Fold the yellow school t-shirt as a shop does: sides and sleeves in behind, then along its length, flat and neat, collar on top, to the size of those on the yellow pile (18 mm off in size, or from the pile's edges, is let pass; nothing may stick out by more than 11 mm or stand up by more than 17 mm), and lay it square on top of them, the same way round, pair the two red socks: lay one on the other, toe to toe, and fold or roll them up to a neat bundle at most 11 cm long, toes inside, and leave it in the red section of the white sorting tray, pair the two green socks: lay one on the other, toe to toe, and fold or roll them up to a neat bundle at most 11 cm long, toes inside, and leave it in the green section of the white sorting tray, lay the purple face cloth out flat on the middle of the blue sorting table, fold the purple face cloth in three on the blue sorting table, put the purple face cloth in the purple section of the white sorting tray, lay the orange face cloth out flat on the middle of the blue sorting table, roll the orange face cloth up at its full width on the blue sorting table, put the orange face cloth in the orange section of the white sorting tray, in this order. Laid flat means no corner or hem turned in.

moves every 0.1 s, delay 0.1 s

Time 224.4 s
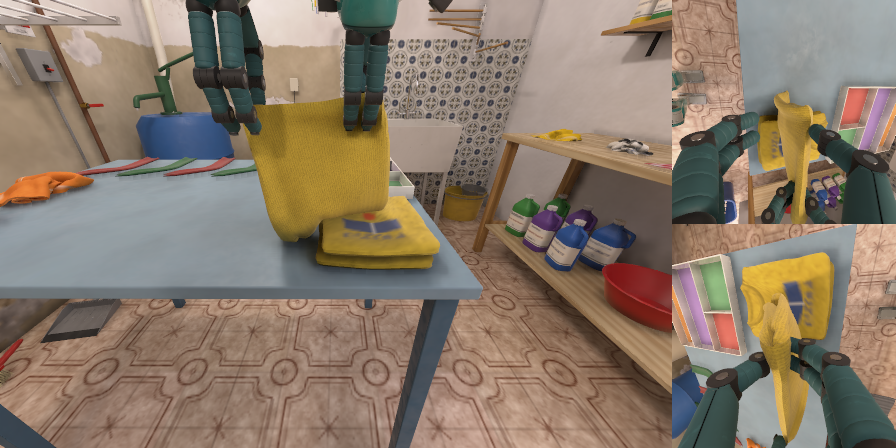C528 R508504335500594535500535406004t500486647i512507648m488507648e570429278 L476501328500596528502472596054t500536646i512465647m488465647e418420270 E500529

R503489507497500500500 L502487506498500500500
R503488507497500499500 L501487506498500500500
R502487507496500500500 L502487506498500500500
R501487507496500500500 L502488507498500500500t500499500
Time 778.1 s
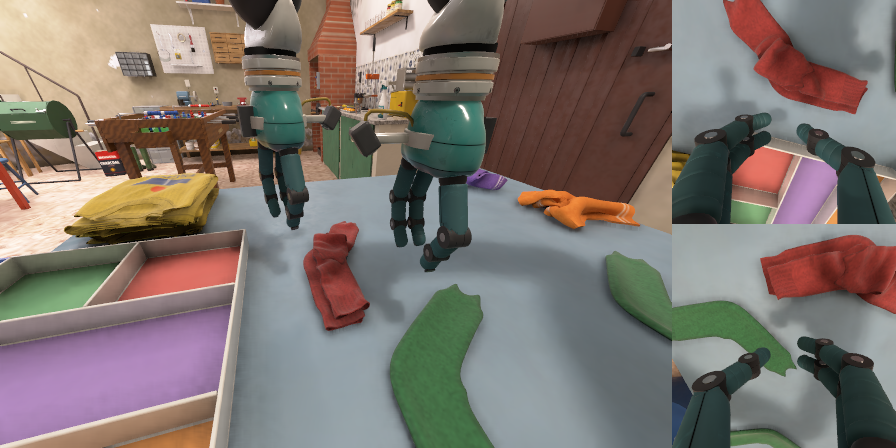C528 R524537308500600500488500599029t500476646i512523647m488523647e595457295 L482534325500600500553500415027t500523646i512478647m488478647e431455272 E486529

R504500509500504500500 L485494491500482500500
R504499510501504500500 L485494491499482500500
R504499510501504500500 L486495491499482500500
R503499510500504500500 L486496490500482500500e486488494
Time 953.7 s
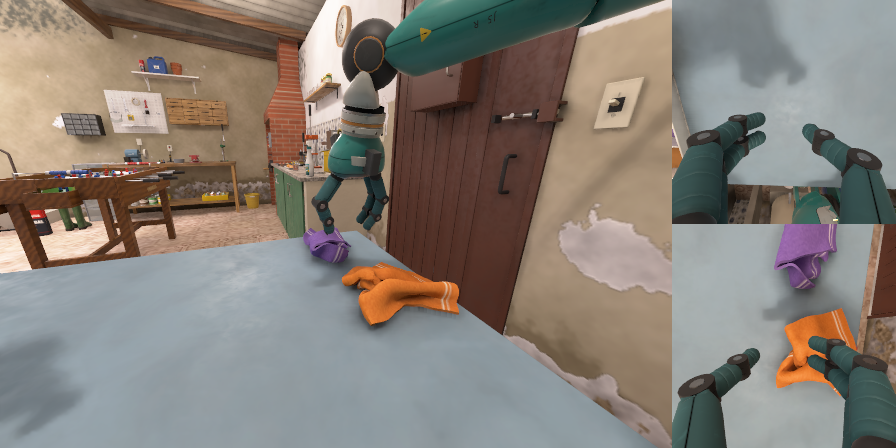C517 R505529352490595529589496545056t500463645i512536647m488536646e577457306 L424529281500600500594500533040t500529646i512472646m488472646e384443224 E480517

R494502533508503505500e492508503
R494501533508504505500
R494504531508504504500
R494504532508504504500
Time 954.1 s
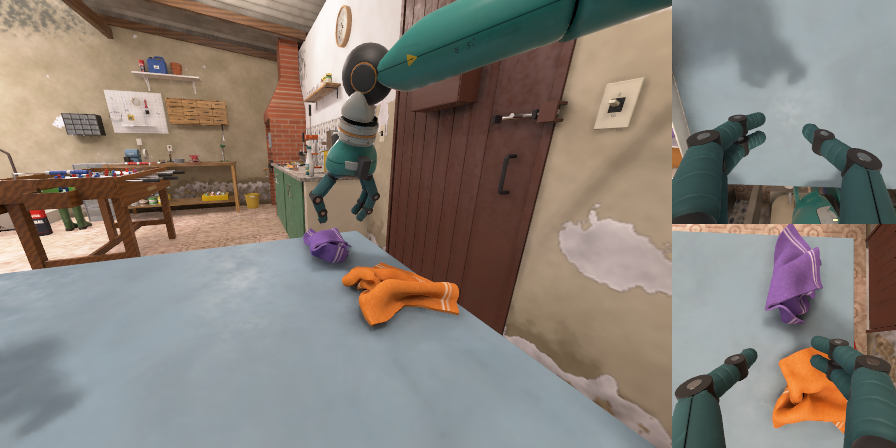C517 R502530367486591540592497539059t500461645i512538647m488537646e573461307 L424530281500600500594500533040t500529646i512472646m488472646e384443224 E480517

R494504531508503505500
R495504527507503505500
R497504523506503503500
R497503517505502502500
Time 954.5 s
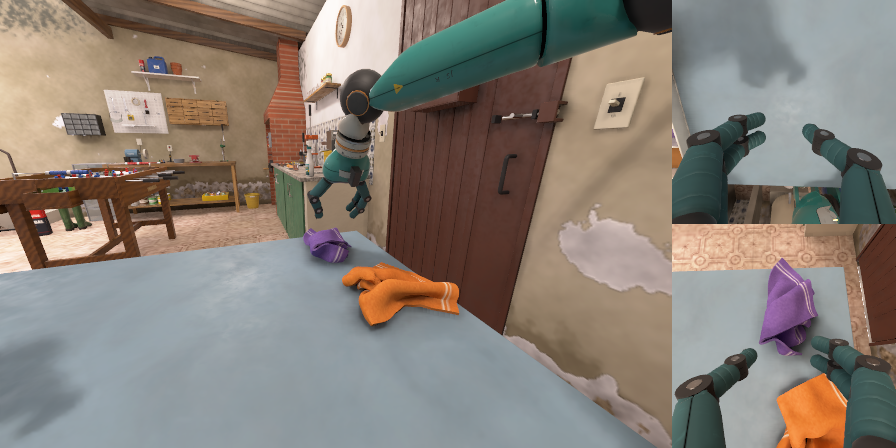C517 R500531379482585549594500535059t500461645i512538647m488537646e569465308 L424530281500600500594500533040t500529646i512472646m488472646e384443224 E480517

R497503512503501502500
hold
R500500502
R500500500501500500500
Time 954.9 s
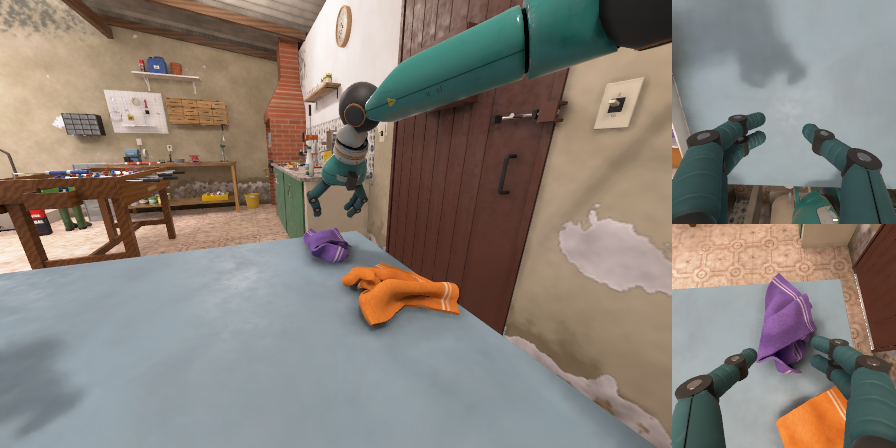C517 R499532384481583553594500533059t500461645i512538647m488537646e567466308 L424530281500600500594500533040t500529646i512472646m488472646e384443224 E480517

hold
hold
R500500500499503501500t500504500i500496500m500496500
R500500500498506503500t500505500i500495500m500495500
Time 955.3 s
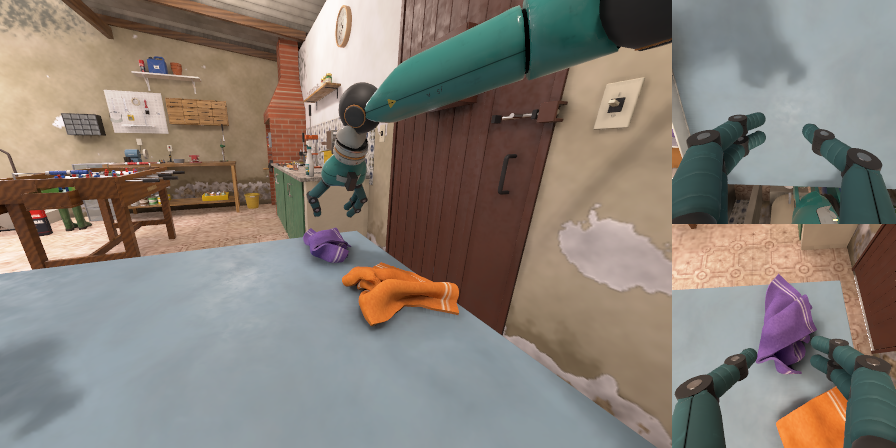C517 R499532384481583553594500533059t500461645i512538647m488537646e567467308 L424530281500600500594500533040t500529646i512472646m488472646e384443224 E480517

R499500499496510505500i500495500m500495500
R500501499495513505500t500505500i500495500m500495500
R501500499495514506500t500505500i500495500m500495500
R501500499495514506500t500501500i500499500m500499500
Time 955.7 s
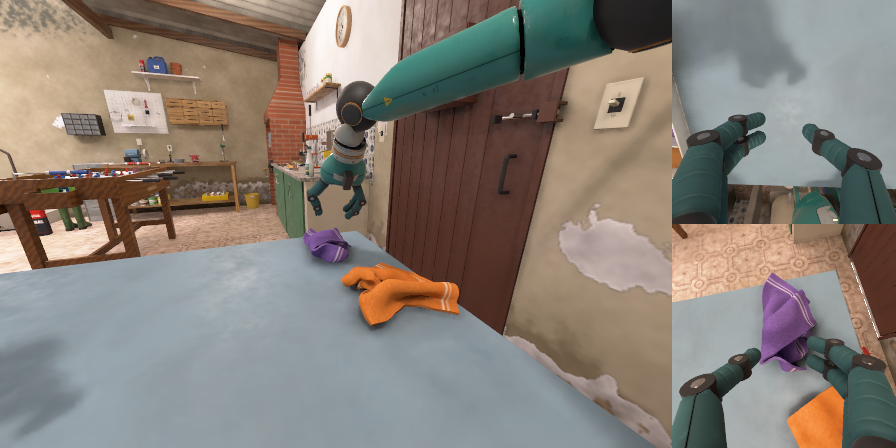C517 R499532384484584551598508517047t500467645i512532647m488532647e566467308 L424530281500600500594500533040t500529646i512472646m488472646e384443224 E480517

R501501499495514506500t500503499i500497499m500497499
R500501499495514506500t500502500i500498500m500498500
R501502499495515506500t500503500i500497500
R501503498495514506500t500506499i500495499m500496499
